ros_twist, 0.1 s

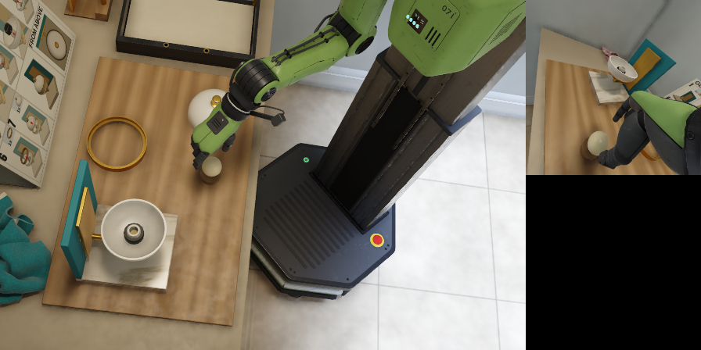R 425 -158 118, 0 0 -100, 100 -1 0, 40, tips 15 9 125, 15 84 125, 7 44 74, -10 41 66. Base. Camera 864 253 1357, -37 -23 -90, -76 63 15

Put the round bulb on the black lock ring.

twist: {linear: {x: 0.000, y: -0.008, z: -0.010}, angular: {x: 0.00, y: 0.00, z: 0.00}}
gripper: {position: 0.039}
thumb: {thumb_x: 0.000, thumb_y: 0.000, thumb_z: 0.000}
index: {index_x: 0.000, index_y: 0.000, index_z: 0.000}
middle: {middle_x: 0.000, middle_y: 0.000, middle_z: 0.000}
ring: {ring_x: 0.000, ring_y: 0.000, ring_z: 0.000}
cmd_vel: {linear: {x: 0.000, y: 0.000}, angular: {z: 0.00}}
